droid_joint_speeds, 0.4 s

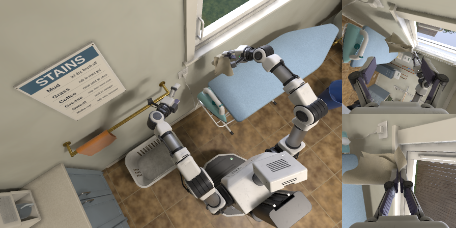R joints 166 4 76 19 -44 -111, 664 -229 1311, 72 26 -64, 65 6 76, 2. L joints 162 4 76 60 -64 17, 623 108 1324, 42 -80 -43, 34 -30 89, 90. Torso joints 555. Camera 257 305 2252, 30 -11 -95, -55 -83 -8

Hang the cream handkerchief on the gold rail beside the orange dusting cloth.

[-0.09, -0.35, -0.21, 0.58, 0.09, -0.35, 0.96, 0.10, -0.10, 0.46, 0.99, 0.34, -0.43, 0.09, 0.000]
